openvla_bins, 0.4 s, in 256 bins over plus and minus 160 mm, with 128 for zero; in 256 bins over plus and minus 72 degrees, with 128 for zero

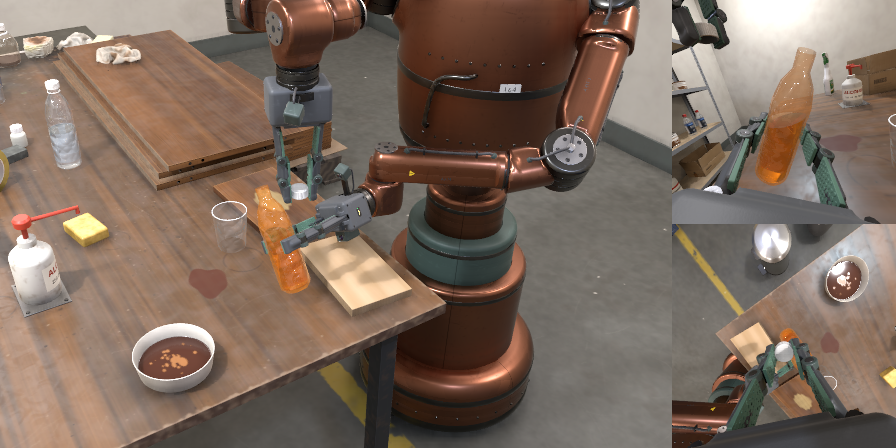R -59 -59 1145, -2 83 55, -97 12 -21, 28. L -97 35 1289, -73 37 -57, -61 3 79, 55. Camera 857, 2 -83 -56

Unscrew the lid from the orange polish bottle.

128 128 128 128 128 128 36 121 121 139 117 134 119 83
